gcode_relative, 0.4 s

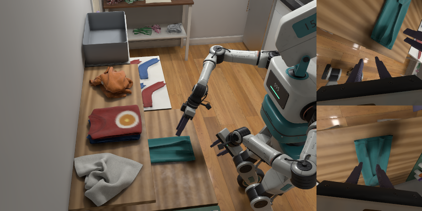R 598 -54 860, 40 17 -90, 23 93 28, 50. L 427 91 849, 20 -44 -87, 50 -72 48, 44. Base. Camera 846 1022 2006, -9 -75 -66, -99 12 0

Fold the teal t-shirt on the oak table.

T1 G91 G1 X-6.3 Y-15.1 Z0.3 A4.5 B7.0 C-9.2 S50.2
T2 G91 G1 X16.7 Y6.4 Z2.5 A-0.9 B5.2 C7.3 S44.5
